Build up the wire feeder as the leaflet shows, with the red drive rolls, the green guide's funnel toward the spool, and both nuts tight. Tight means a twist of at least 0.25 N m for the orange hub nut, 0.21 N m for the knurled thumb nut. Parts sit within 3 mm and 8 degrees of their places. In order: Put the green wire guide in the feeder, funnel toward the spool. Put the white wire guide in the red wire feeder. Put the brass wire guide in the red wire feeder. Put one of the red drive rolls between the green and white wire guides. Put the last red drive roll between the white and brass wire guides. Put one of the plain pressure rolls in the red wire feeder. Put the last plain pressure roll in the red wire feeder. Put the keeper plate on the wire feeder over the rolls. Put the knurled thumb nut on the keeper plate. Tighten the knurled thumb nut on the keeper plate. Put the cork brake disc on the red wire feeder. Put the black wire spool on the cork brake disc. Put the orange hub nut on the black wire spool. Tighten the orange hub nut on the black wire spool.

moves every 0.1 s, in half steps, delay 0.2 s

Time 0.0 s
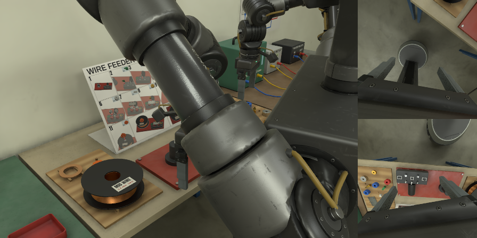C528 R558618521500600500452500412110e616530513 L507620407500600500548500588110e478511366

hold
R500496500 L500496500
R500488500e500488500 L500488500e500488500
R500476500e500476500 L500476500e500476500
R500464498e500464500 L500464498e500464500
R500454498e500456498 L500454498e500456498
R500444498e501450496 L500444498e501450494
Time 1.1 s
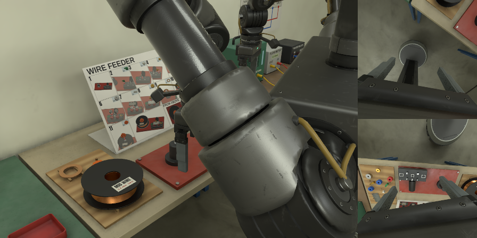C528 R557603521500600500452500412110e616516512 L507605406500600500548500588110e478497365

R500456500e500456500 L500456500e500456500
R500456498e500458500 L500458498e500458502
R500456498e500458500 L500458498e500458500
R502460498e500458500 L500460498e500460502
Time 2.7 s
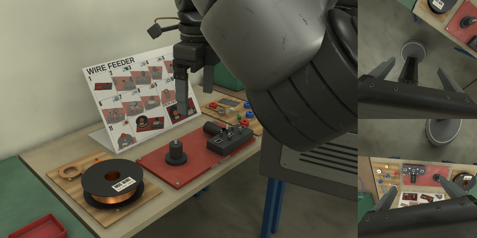C528 R558572521500600500452500412110e616483513 L507574407500600500548500588110e478465366

R500496498
hold
hold
B500500498
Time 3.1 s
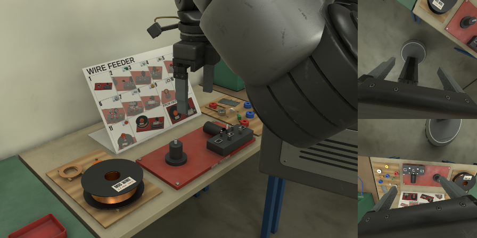C528 R558572521500600500452500412110e616484513 L507574407500600500548500588110e478465366

B500500491
B500500481
R502500502 B500500470
R504500501 B500500460
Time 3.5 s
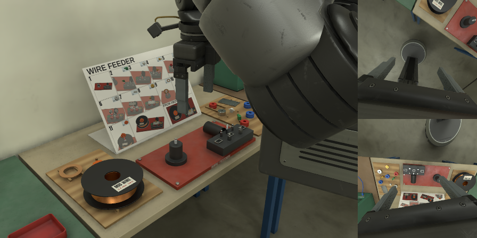C528 R560572521500600500451500413110e619483511 L507574408500600500549500587110e478465368

L504500501 B500500451
R504500499 B500500444
B500500437
L500498500 B500500430
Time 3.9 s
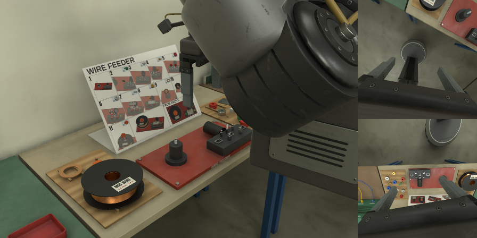C528 R580572522500600500440500420110e639484504 L513574416500600500560500580110e479465382

R502498498 B500500425
L502498500 B500500422
B500500421
B500500418
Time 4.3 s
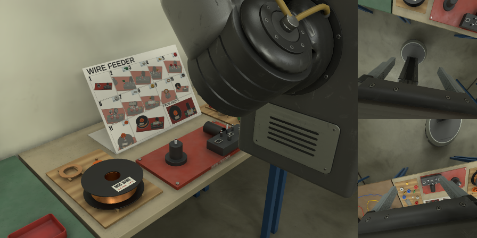C528 R612572518500600500425500434110e668484487 L525574428500600500575500566110e484465403

B500500420
B500500419
B500500424
B500500428
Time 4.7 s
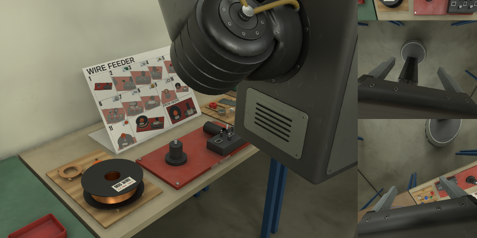C528 R652572502500600500410500457110e694484461 L543574440500600500590500543110e496465424

B500500433
B500500440
B500500448
B500500456
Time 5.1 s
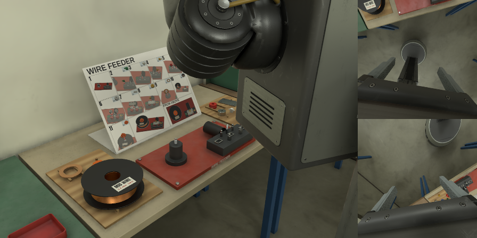C528 R675572486500600500403500474110e710484435 L557574444500600500596500526110e509465439

B500500466
R496498503 L496500501 B500500475
B500500485
R496500503 L496500501 B501500495
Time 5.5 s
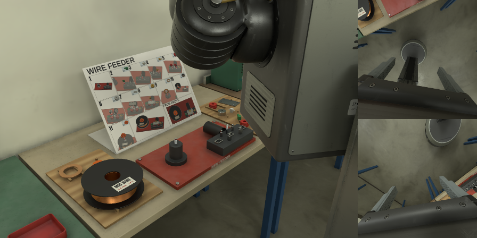C528 R689572473500600500401500486110e717484420 L567574446500600500599500514110e517465446

B507500500
B517500501
B529500500
B539500500
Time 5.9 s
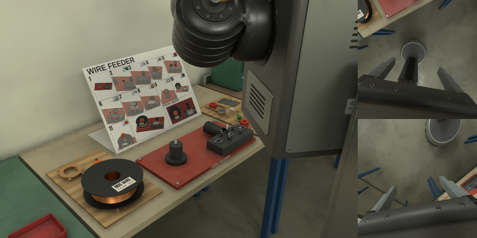C528 R690571473500600501401500488110e717484422 L567574448500600501599500512110e517465450

B549500500
B556500500
B562500500
B564500500
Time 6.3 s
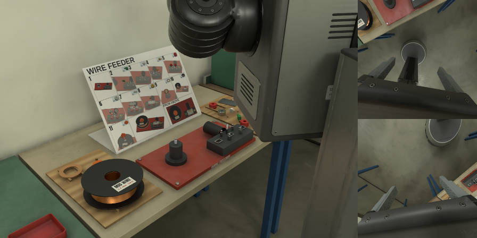C528 R688572491500600500401500488110e714484442 L565574465500600500599500512110e515465469

B568500499
B567500499
B565500499
B563500500
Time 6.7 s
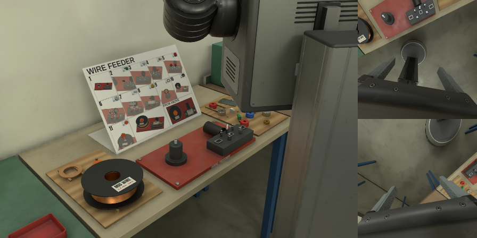C528 R684572522500600500401500488110e711484470 L561574497500600500599500512110e511465497

B557500500
B549500500
B541500499
B530500499
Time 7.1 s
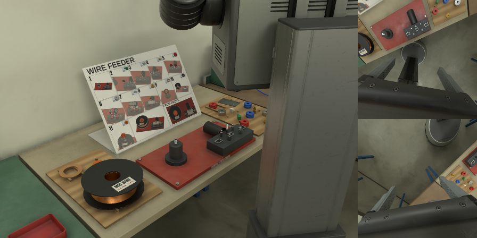C528 R681572545500600500401500488110e708484495 L559574520500600500599500512110e508465522

B520500500
hold
B502500506
B500500517
